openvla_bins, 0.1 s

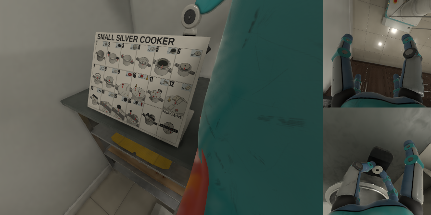R 111 -169 534, 0 79 62, -76 40 -52, 17, tips 0 -14 123, 76 0 122, 0 17 123, -76 0 122. L -342 241 -106, 0 79 61, 87 -31 40, 126, tips 0 73 123, 73 0 123, 0 -73 123, -73 0 123. Base. Head -60 38. Camera 291, 0 -79 -62

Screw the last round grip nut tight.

128 128 128 128 128 128 8 128 124 130 129 128 128 128 134 131 127 128 128 128 128 128 128 128 128 255 128 128 128 128 128 128 128 128 128 128 128 128 128 128 128 128 128
